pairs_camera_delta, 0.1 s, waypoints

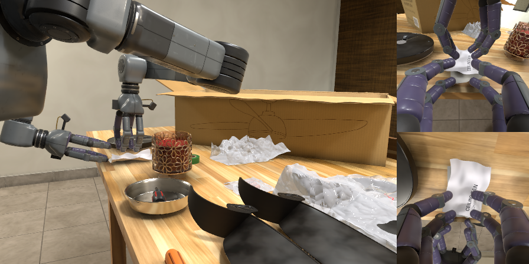R -241 48 1106, -8 99 13, 49 15 -86, 35, tips 22 -28 175, 22 26 174, -22 24 174, -22 -24 174. L -314 65 1085, 92 23 33, 33 6 -94, 30, tips 22 25 176, 22 -24 176, -22 -24 176, -22 24 176. Camera 296, 0 -98 -18

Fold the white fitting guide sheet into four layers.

R: position x=+9 y=-5 z=+8 rotation rx=+0.1 ry=-0.2 rz=+0.9 grip=+9 thumb thumb_x=+0 thumb_y=-3 thumb_z=+1 index index_x=+0 index_y=+6 index_z=+2 middle middle_x=+0 middle_y=+7 middle_z=+2 ring ring_x=+0 ring_y=-6 ring_z=+2 | L: position x=-1 y=+2 z=+1 rotation rx=-0.3 ry=-0.1 rz=+0.1 grip=-1 thumb thumb_x=+0 thumb_y=-1 thumb_z=-1 index index_x=+0 index_y=+0 index_z=+0 middle middle_x=+0 middle_y=-2 middle_z=+0 ring ring_x=+0 ring_y=+0 ring_z=+0
